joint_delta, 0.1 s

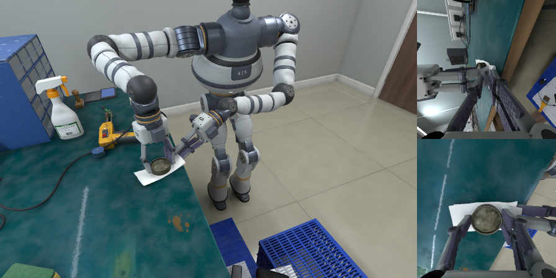R joints 137 78 55 103 -87 -80 4, 376 -420 29, 2 0 -100, -34 94 0, 60. L joints 61 -16 103 78 -164 -33 113, 346 -352 24, 32 -88 -34, -11 32 -94, 14. Torso joints 395. Camera 909 -444 480, -76 26 -59, 35 94 -4

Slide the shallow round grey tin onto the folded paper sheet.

R498498499499500504501510 L494531509562510470489501
